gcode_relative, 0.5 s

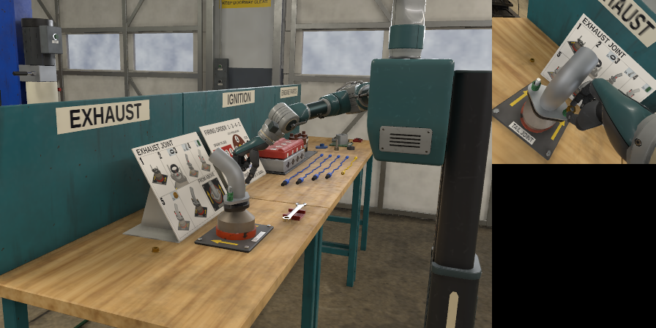R 496 -149 167, 3 10 -99, 98 21 5, 3, tips 15 34 123, 16 61 125, 6 44 73, -10 40 65, -21 39 58. Base. Camera -5 1110 491, 36 -91 -20, -93 -37 2

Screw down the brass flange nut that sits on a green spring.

G91 G1 X0.7 Y0.6 Z0.3 A-0.4 B4.6 C-43.6 S0.0
M100 (thumb) 1.9 3.7 -2.5
M100 (index) 1.1 -4.4 -2.6
M100 (middle) 0.1 0.2 -4.2
M100 (ring) 0.1 0.3 -4.3
M100 (little) -0.4 0.8 -3.1
